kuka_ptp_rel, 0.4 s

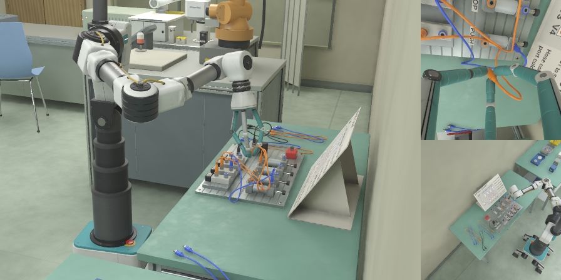R joints 74 50 -72 118 66 -103 90, 586 -260 157, 20 -18 -96, 86 -44 26, 10, tips 0 -12 199, 10 5 199, -10 5 199. Torso joints 342. Base. Camera 731 -1800 787, -17 92 -36, 98 19 3

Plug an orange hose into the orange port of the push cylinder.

PTP_REL {A1 -4.10, A2 -1.44, A3 -3.30, A4 -2.29, A5 -5.91, A6 4.71, A7 3.83}
GRIP(0.0)
SET_torso({t1 1.0})
